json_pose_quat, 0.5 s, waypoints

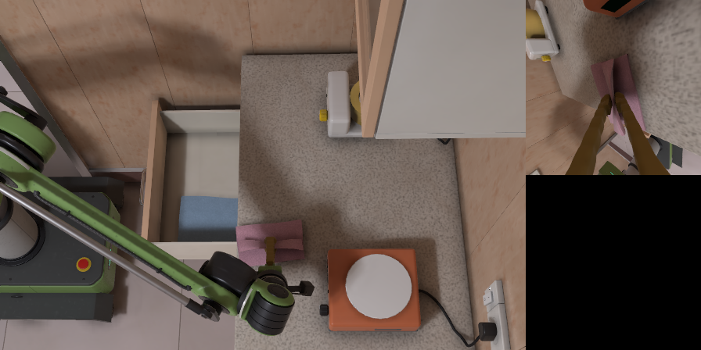R 859 -243 407, -3 71 -71, 3 -71 -71, 4. Camera 914 -723 1923, -4 40 -92, 100 1 -4
{"arm": {"position": [0.859, -0.243, 0.407], "rotation": [0.384, -0.923, -0.017, 0.008], "gripper": 0.004}}

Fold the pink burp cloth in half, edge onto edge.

{"arm": {"position": [0.860, -0.241, 0.407], "gripper": 0.000}}
